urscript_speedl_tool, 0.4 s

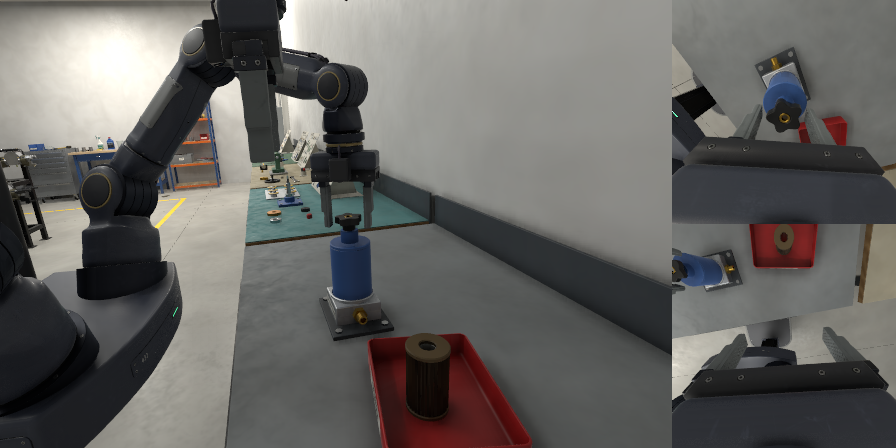R -72 21 380, 0 100 0, 11 0 -99, 110. L 11 175 622, 0 100 0, 96 0 -27, 61. Base. Camera 1205, -2 28 96, 100 6 0

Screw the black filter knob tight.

speedl(in_tool([0.000, 0.000, 0.000, 0.00, 0.00, 0.00]), a=5) # right
rq_move(0) # right
speedl(in_tool([0.001, 0.001, 0.001, 0.00, 0.00, 0.00]), a=5) # left
rq_move(76) # left
set_base([0.000, 0.000, 0.000])
